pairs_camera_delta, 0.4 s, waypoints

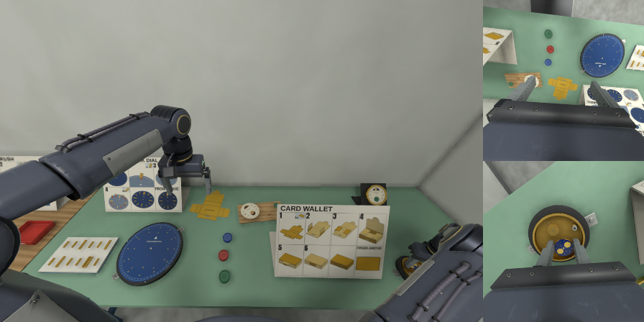R 699 424 665, 0 80 60, -92 -24 32, 38. L -161 90 512, 0 80 60, -100 0 0, 110. Base. Camera 1621, 0 -80 -60

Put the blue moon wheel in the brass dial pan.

R: position x=+0 y=+0 z=+0 grip=+15 | L: position x=+0 y=+0 z=+0 rotation rx=+0.1 ry=+0.0 rz=+0.0 | base forward=+0 left=+0 turn_left=+0.0
